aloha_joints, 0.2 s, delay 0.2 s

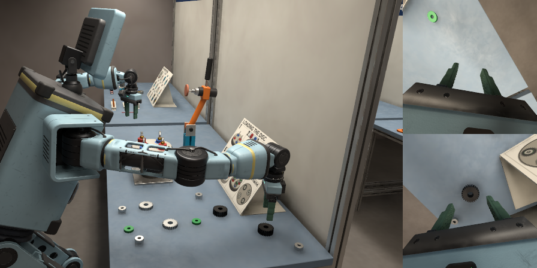R joints 112 47 -83 45 -95 90 -146, 618 -520 89, 0 0 -100, 59 81 0, 75. L joints 130 63 -94 90 -85 97 -135, 526 423 192, 0 0 -100, -30 95 0, 52. Torso joints 393. Base. Camera -208 -1250 719, 55 77 -32, 82 -56 6
[2.269, 1.097, -1.633, 1.568, -1.478, 1.699, -2.359, 0.47, 1.959, 0.825, -1.446, 0.785, -1.656, 1.564, -2.552, 0.68, 0.393, 0.000, 0.000, 0.000]

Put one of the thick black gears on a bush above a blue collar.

[2.269, 1.097, -1.633, 1.568, -1.478, 1.699, -2.359, 0.47, 1.918, 0.822, -1.447, 0.780, -1.657, 1.517, -2.553, 0.68, 0.393, 0.000, 0.000, 0.000]
